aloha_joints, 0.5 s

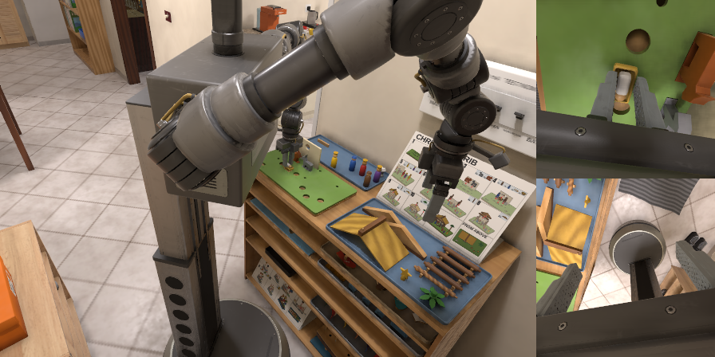R joints 133 -1 -136 98 -38 37 -165, 517 -59 410, 0 0 -100, -11 -99 0, 110. L joints 49 91 -125 119 -16 -27 57, 121 524 52, 0 0 -100, 64 77 0, 21. Torso joints 932. Base. Camera 295 -686 862, -17 79 -59, 97 24 4
[0.858, 1.595, -2.182, 2.073, -0.280, -0.467, 0.991, 0.19, 2.322, -0.025, -2.377, 1.718, -0.661, 0.640, -2.874, 1.00, 0.932, 0.000, 0.000, 0.000]

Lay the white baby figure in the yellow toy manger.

[0.858, 1.596, -2.181, 2.074, -0.282, -0.465, 0.991, 0.12, 2.323, -0.024, -2.377, 1.718, -0.661, 0.640, -2.874, 1.00, 0.932, 0.000, 0.000, 0.000]
